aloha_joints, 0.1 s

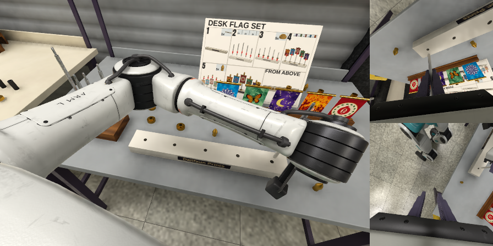R joints 134 81 -99 122 -64 115 -73, 300 -361 268, 0 1 -100, 87 50 0, 38. L joints 81 1 -88 103 36 -96 91, 496 -91 129, 70 -8 -71, 12 99 0, 9. Torso joints 280. Base. Head 25 48. Camera 142 33 487, 61 28 -74, 42 -91 0
[1.408, 0.022, -1.534, 1.804, 0.635, -1.680, 1.580, 0.07, 2.342, 1.407, -1.722, 2.123, -1.113, 2.008, -1.278, 0.30, 0.280, 0.000, 0.000, 0.000, 0.436, 0.836]

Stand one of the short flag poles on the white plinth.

[1.390, 0.020, -1.552, 1.789, 0.614, -1.662, 1.583, 0.00, 2.342, 1.408, -1.722, 2.123, -1.113, 2.008, -1.278, 0.30, 0.280, 0.000, 0.000, 0.000, 0.433, 0.835]
